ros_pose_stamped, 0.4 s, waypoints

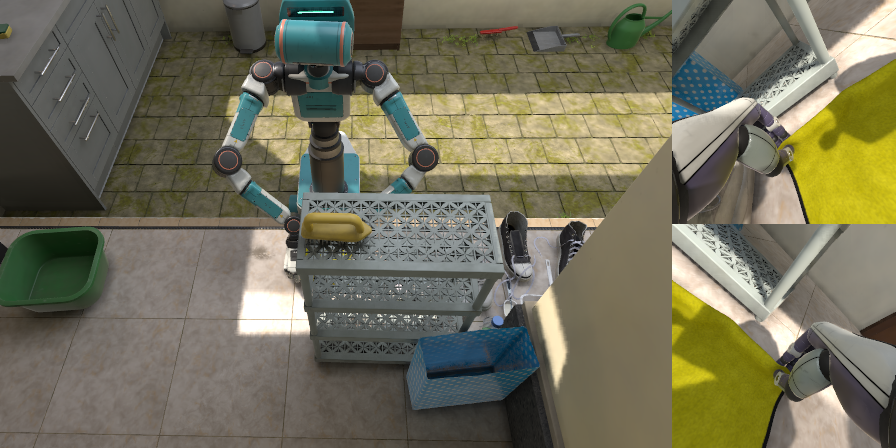R 639 -76 44, 7 -1 -100, 100 4 7, 0, tips 16 41 119, 21 56 121, 4 56 121, -12 53 120, -27 55 107. L 629 142 44, 7 1 -100, -100 -5 -7, 0, tips 17 -42 119, 22 -58 122, 4 -56 122, -12 -53 119, -28 -55 107. Camera 1452 116 1580, -57 -3 -82, -2 100 -3
right_pose: {position: {x: 0.6386, y: -0.0765, z: 0.0440}, orientation: {x: 0.692, y: 0.721, z: 0.023, w: 0.028}}
right_gripper: {position: 0.0000}
right_thumb: {thumb_x: 0.0163, thumb_y: 0.0411, thumb_z: 0.1192}
right_index: {index_x: 0.0212, index_y: 0.0561, index_z: 0.1214}
right_middle: {middle_x: 0.0042, middle_y: 0.0558, middle_z: 0.1213}
right_ring: {ring_x: -0.0122, ring_y: 0.0531, ring_z: 0.1195}
right_little: {little_x: -0.0273, little_y: 0.0553, little_z: 0.1072}
left_pose: {position: {x: 0.6291, y: 0.1423, z: 0.0436}, orientation: {x: -0.724, y: 0.689, z: -0.024, w: 0.027}}
left_gripper: {position: 0.0000}
left_thumb: {thumb_x: 0.0165, thumb_y: -0.0422, thumb_z: 0.1189}
left_index: {index_x: 0.0216, index_y: -0.0577, index_z: 0.1215}
left_middle: {middle_x: 0.0040, middle_y: -0.0565, middle_z: 0.1215}
left_ring: {ring_x: -0.0125, ring_y: -0.0534, ring_z: 0.1192}
left_little: {little_x: -0.0278, little_y: -0.0552, little_z: 0.1072}

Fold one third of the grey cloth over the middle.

right_pose: {position: {x: 0.5870, y: -0.0795, z: 0.0445}, orientation: {x: 0.690, y: 0.718, z: 0.067, w: 0.070}}
right_gripper: {position: 0.0004}
right_thumb: {thumb_x: 0.0174, thumb_y: 0.0532, thumb_z: 0.1143}
right_index: {index_x: 0.0206, index_y: 0.0461, index_z: 0.1174}
right_middle: {middle_x: 0.0041, middle_y: 0.0520, middle_z: 0.1206}
right_ring: {ring_x: -0.0122, ring_y: 0.0507, ring_z: 0.1195}
right_little: {little_x: -0.0273, little_y: 0.0534, little_z: 0.1072}
left_pose: {position: {x: 0.5781, y: 0.1402, z: 0.0437}, orientation: {x: -0.722, y: 0.686, z: -0.065, w: 0.070}}
left_thumb: {thumb_x: 0.0171, thumb_y: -0.0511, thumb_z: 0.1150}
left_index: {index_x: 0.0208, index_y: -0.0492, index_z: 0.1190}
left_middle: {middle_x: 0.0041, middle_y: -0.0556, middle_z: 0.1210}
left_ring: {ring_x: -0.0125, ring_y: -0.0539, ring_z: 0.1191}
left_little: {little_x: -0.0277, little_y: -0.0554, little_z: 0.1075}
